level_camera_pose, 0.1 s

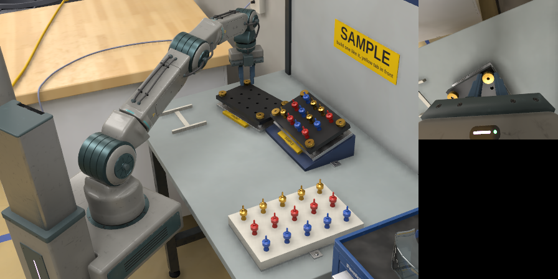R 63 920 1742, -1 100 0, 99 1 16, 25. Base. Camera 1782, -4 55 83, 100 7 0
R516730686499600500599501516025 B500500500

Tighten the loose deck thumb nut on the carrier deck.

R516730686499600500593501463000
